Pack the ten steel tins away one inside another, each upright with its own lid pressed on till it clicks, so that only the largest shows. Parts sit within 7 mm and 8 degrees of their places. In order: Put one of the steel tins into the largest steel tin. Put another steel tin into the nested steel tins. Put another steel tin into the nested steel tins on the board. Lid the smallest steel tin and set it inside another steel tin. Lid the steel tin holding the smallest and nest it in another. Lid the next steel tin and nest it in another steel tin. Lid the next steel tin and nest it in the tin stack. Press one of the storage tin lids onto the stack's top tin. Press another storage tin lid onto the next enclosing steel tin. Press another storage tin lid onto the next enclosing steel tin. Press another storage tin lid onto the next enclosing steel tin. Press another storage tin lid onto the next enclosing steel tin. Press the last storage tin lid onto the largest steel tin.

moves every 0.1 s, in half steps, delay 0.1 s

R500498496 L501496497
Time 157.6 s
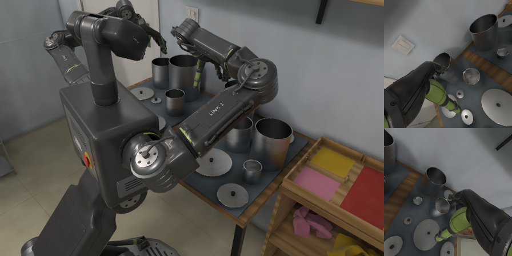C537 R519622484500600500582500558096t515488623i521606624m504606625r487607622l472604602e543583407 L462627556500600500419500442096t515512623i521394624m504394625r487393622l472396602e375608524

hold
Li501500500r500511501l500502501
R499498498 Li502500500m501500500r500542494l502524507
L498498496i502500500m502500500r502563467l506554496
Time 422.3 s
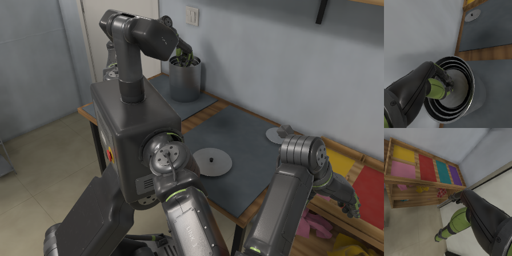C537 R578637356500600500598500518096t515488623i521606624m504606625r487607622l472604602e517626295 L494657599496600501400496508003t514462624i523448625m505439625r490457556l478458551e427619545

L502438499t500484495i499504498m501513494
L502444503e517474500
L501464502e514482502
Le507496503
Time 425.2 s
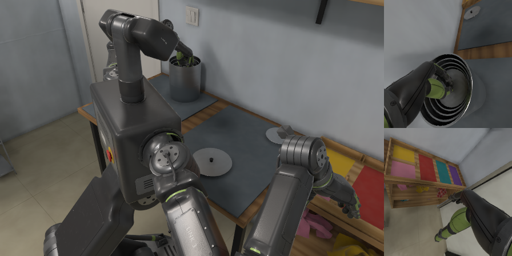C537 R578638356500600500598500518096t515488623i521606624m504606625r487607622l472604602e517626295 L495663599495600502400495508004t513462625i523448624m506438625r490457556l478458551e427620545

hold
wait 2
L500500500
L500494500
L498490501
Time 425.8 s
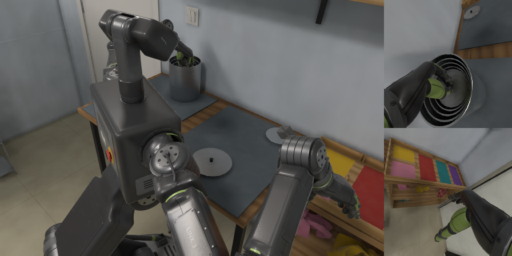C537 R578638356500600500598500518096t515488623i521606624m504606625r487607622l472604602e517626295 L495663599494600502400494508004t513462625i523448624m506438625r490457556l478458551e428620545

L498488501
L500490497
L504496495
L504504495
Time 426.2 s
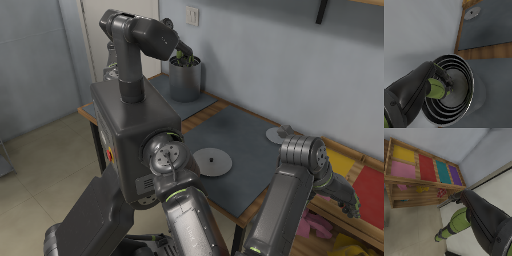C537 R578638356500600500598500518096t515488623i521606624m504606625r487607622l472604602e517626295 L495661599495600502400495508004t514462625i523448624m506439625r490457556l478458551e428620545

L502510496
L502510499
L502510499
Lt503484495i500502500
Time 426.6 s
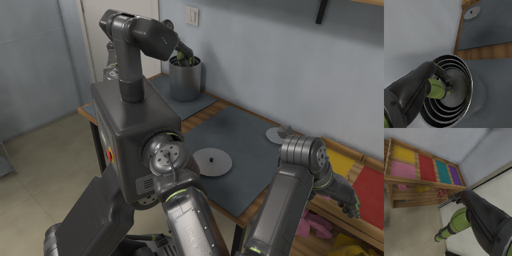C537 R578638356500600500598500518096t515488623i521606624m504606625r487607622l472604602e517626295 L495663599495600502400495508004t514462625i523448624m506438625r490457556l478458551e427620545

L499506498
hold
Lt502484494m499515492
hold
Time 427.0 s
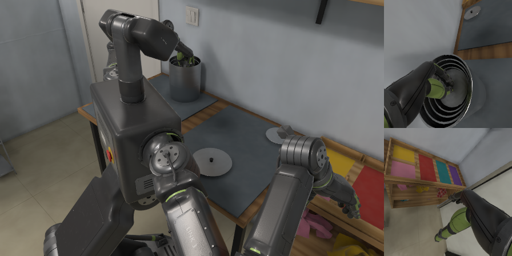C537 R578638356500600500598500518096t515488623i521606624m504606625r487607622l472604602e517626295 L495663599495600502400495508003t514462625i524449625m506438625r490457556l478458551e427620545

hold
L499510498
L499516498
L499520498
L500526500
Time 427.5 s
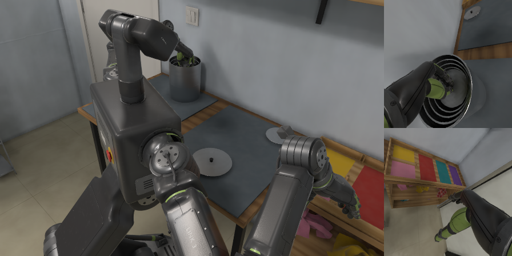C537 R578638356500600500598500518096t515488623i521606624m504606625r487607622l472604602e517626295 L495663598495600502400495508003t514462625i523449625m505439625r490457556l478458551e427620545

L500528500t503481493i498505497m501509497
L500524500
hold
hold
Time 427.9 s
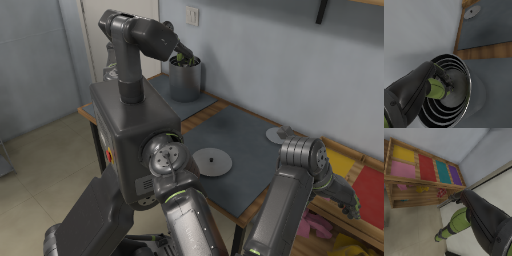C537 R578638355500600500598500518096t515488623i521606624m504606625r487607622l472604602e517626295 L495664598496600503400495508002t514462624i523450624m505438625r490457556l478458551e427621545

L501516502
L502508503e506496501
L502502503e506492501
Re499502498 L502494503
L501488502
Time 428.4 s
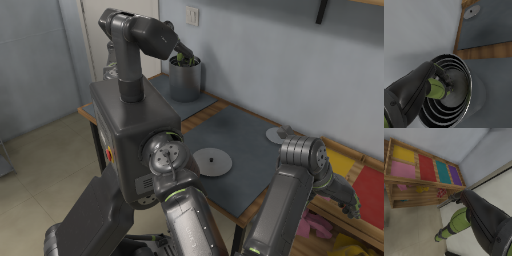C537 R578637356500600500598500518096t515488623i521606624m504606625r487607622l472604602e517625295 L496664598495600502400495508002t514462624i523450624m505438625r490457556l478458551e428620545

L502482499
L502482499
Lt500485494m500513494
Lt502490496i500504499m500506497
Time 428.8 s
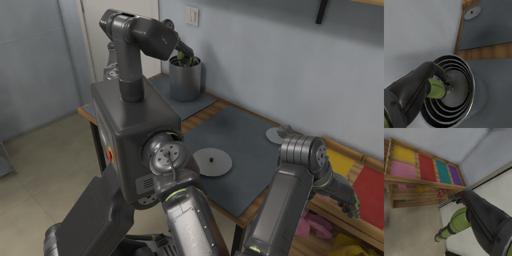C537 R578637356500600500598500518096t515488623i521606624m504606625r487607622l472604602e517625295 L496662599495600502400495508000t515457623i523449624m506441625r490457556l478458551e428620546

hold
Lt502495498i500502499m500504498
Lt501497499i499501500m500503499
Lr500500501l500500501
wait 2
Lt501500500i500499500m500501499r500501502l500500501
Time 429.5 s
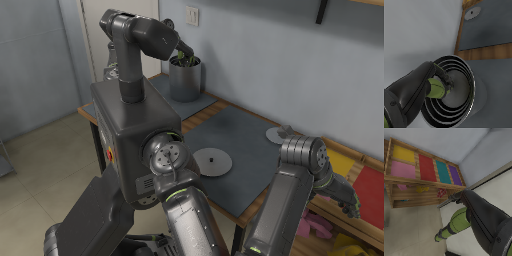C537 R578638356500600500598500518096t515488623i521606624m504606625r487607622l472604602e517625295 L496662599495600502400495508000t515457623i523448625m506441625r490457557l478458551e428620546

Lt501508501i501492501m500498500r500503504l501502505
Lt500513501i501490501m500496500r500501504l501502507
Lt500513501i500490500m500496500r500501507l500501503
Ll500500502
Lt500503500l500500502
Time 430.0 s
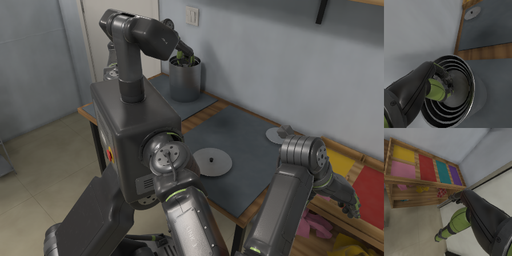C537 R578638356500600500598500518096t515488623i521606624m504606625r487607622l472604602e517625295 L496662599495600502400495508015t515468624i524439626m506437625r490459562l478460557e428620546

Lr500500502
Lr500500501
L502496499
L502492499l501501501
L499486498
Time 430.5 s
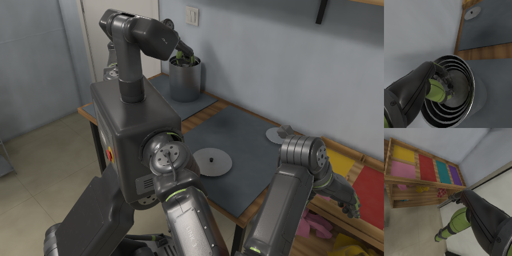C537 R578638356500600500598500518096t515488623i521606624m504606625r487607622l472604602e517625295 L496662599495600502400495508019t515470624i523436625m506436625r490460566l478460559e428620546

L499480498
L499470496e502486499
L500462497
L499466498
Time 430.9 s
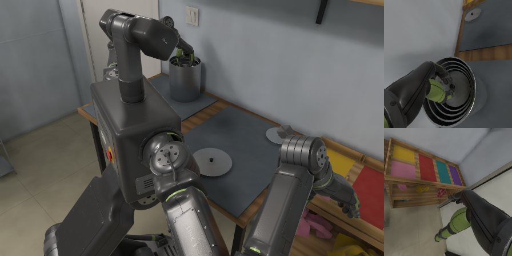C537 R578638356500600500598500518096t515488623i521606624m504606625r487607622l472604602e517625295 L496658599495600502400495508019t515471624i523436625m506436625r490460566l479461560e428618546

L499474498
hold
hold
hold
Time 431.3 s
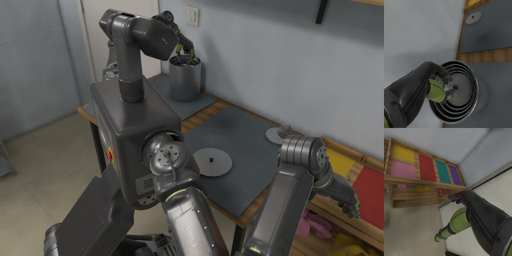C537 R578638356500600500598500518096t515488623i521606624m504606625r487607622l472604602e517625295 L495653599495600502400495508019t515471624i523436625m506436625r490460566l479461560e429617546

hold
L502486499
L503474500
L503460500
L502452499
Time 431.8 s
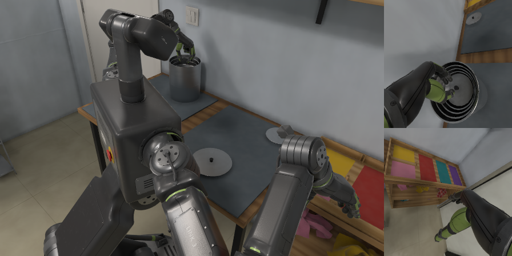C537 R578638356500600500598500518096t515488623i521606624m504606625r487607622l472604602e517625295 L496650599495600502400495508019t515471624i523436625m506436625r490460566l479461560e430616546

L505448494
L512454486499500498500
L527464472
L545472456
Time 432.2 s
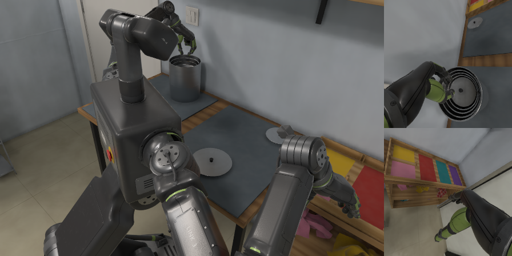C537 R578638356500600500598500518096t515488623i521606624m504606625r487607622l472604602e517625295 L497641598496600502400496508019t515471624i523436625m506436625r490460566l479461560e433613546

L564478441500500497500
L573482434e507494500
L565488435499500498500e510494500
L555492439498500497500e511496502
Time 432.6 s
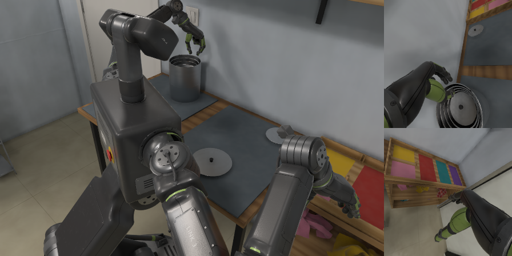C537 R578637356500600500598500518096t515488623i521606624m504606625r487607622l472604602e517625295 L509636587497600502400497508019t515471624i523436625m506436625r490460566l479461560e434613546

L557504438498500497500e507502500
L564512431e516500501
L568522426498500497500
L568526423
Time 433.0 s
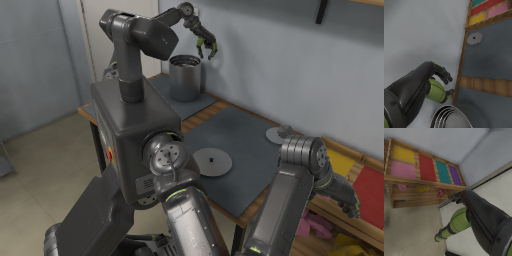C537 R578638356500600500598500518096t515488623i521606624m504606625r487607622l472604602e517626295 L525637571498600501400498508019t515471624i523436625m506436625r490460566l479461560e438612546

L567528421
L569530417
L569530417
L566530417e542496497
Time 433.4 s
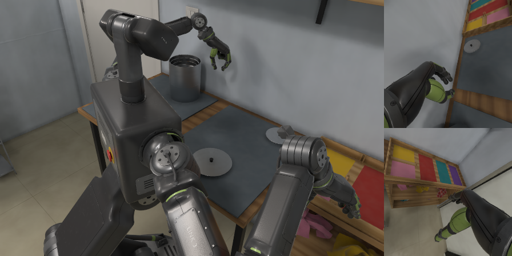C537 R578638356500600500598500518096t515488623i521606624m504606625r487607622l472604602e517625295 L540644554499600500400499508019t515471624i523436625m506436625r490460566l479461560e446614547

L566530420e553494495
L567532421e556498493
L568534426
L568532430
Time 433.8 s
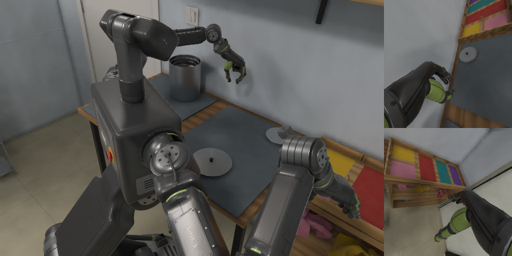C537 R578638356500600500598500518096t515488623i521606624m504606625r487607622l472604602e517626295 L553650539499600500400499508019t515471624i523436625m506436625r490460566l479461560e455613546

L569538435
L571540438500500497500
L577544446e581510470
L583546454e586512462
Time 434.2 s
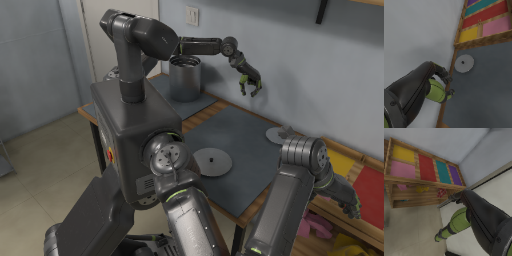C537 R578638356500600500598500518096t515488623i521606624m504606625r487607622l472604602e517625295 L568658524499600500400499508019t515471624i523436625m506436625r490460566l479461560e470615542

L585546460e584518456
L582546464
L583548469
L583550472
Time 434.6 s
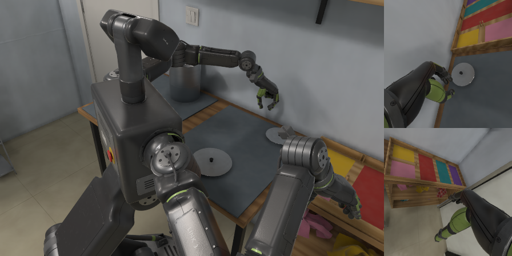C537 R578638356500600500598500518096t515488623i521606624m504606625r487607622l472604602e517626295 L589670514499600500400499508019t515471624i523436625m506436625r490460566l479461560e493620529

L570548475
L553546478
L532548487
L517548496
